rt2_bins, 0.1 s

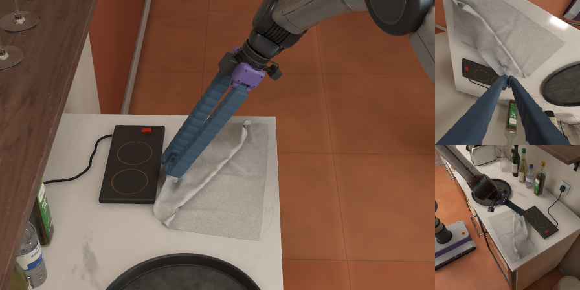R 655 -685 1008, 54 11 -83, -27 96 -5, 2. Camera 508 482 2085, 3 -75 -66, -100 -3 -1

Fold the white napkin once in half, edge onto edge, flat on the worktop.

0 122 128 135 124 117 136 250
